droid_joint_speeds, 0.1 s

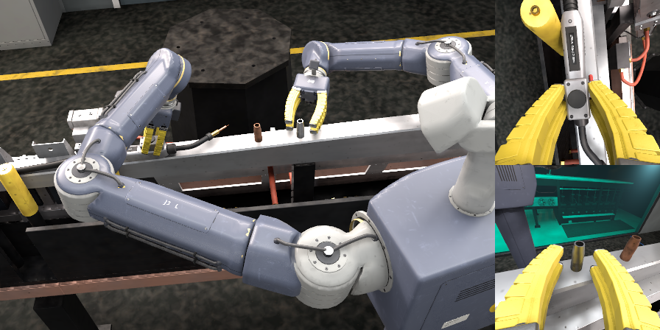R joints 86 12 -103 61 -47 112 -140, 531 69 1100, -80 56 -22, 58 81 -3, 44. L joints 100 55 -97 98 -146 125 73, 610 451 1102, 8 34 -94, 97 -26 -1, 31. Camera -341 451 2008, 65 -17 -74, -32 -95 -6

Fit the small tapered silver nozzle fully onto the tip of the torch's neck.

[-0.01, 0.02, 0.02, 0.13, 0.06, -0.15, 0.11, 0.60, 0.00, 0.00, 0.00, 0.00, 0.00, 0.00, 0.00, 0.97]
